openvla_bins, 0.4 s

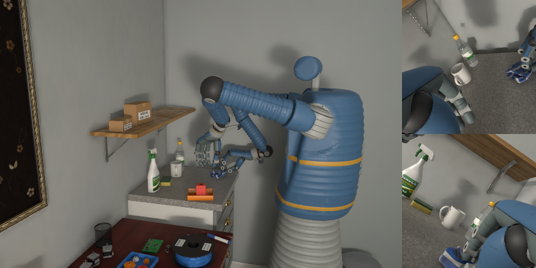R 169 250 2242, -54 78 32, -80 -59 10, 0, tips 27 65 196, 37 88 200, 8 84 198, -22 82 194. L 56 169 1920, 0 98 21, 57 17 -81, 41, tips 27 -41 198, 37 -108 199, 7 -108 199, -22 -109 194. Camera 1637, 0 -98 -21

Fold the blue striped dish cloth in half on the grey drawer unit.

119 106 122 124 131 112 0 128 128 128 128 128 128 128 128 128 128 128 128 128 128 128 128 128 128 67 128 128 128 128 128 128 128 128 128 128 128 128
